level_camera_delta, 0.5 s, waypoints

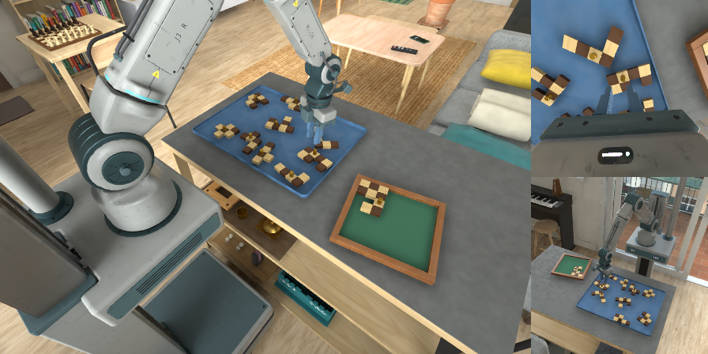R 133 554 657, 0 100 0, 47 0 -88, 25. Base. Camera 637, -2 74 67, 100 3 0

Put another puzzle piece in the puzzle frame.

R408507621500434500500 B500500500
